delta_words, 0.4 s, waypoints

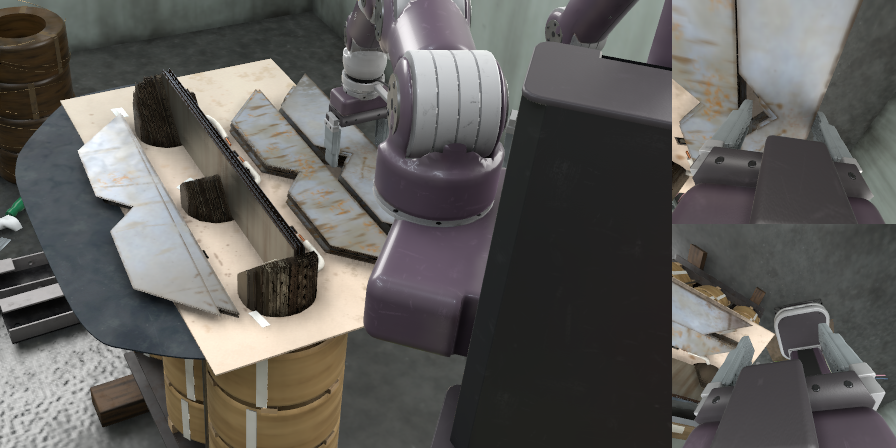R 343 737 1084, 0 100 0, 96 0 -30, 94. L 86 869 1315, 0 100 0, 89 0 47, 86. Camera 902, 4 62 79, 100 -6 0

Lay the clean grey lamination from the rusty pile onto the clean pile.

R right 0 tipaway 0 L left 3 near 1
